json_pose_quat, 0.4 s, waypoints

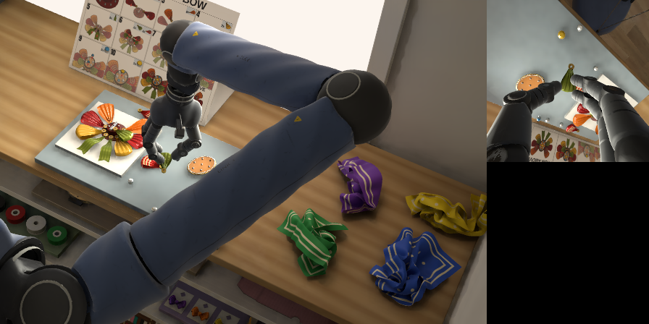R 635 -87 99, -6 13 -99, -54 83 14, 16, tips 0 -23 177, 15 14 179, -15 18 178. Camera -436 -730 1416, 63 27 -73, 47 -88 8
{"arm": {"position": [0.635, -0.087, 0.099], "rotation": [0.009, 0.280, -0.957, -0.070], "gripper": 0.016, "thumb": [0.000, -0.023, 0.177], "index": [0.015, 0.014, 0.179], "middle": [-0.015, 0.018, 0.178]}}

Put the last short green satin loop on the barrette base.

{"arm": {"position": [0.644, -0.019, 0.113], "rotation": [0.018, 0.482, -0.873, -0.074], "gripper": 0.002, "thumb": [0.000, -0.018, 0.175], "index": [0.015, 0.010, 0.177], "middle": [-0.015, 0.014, 0.177]}}
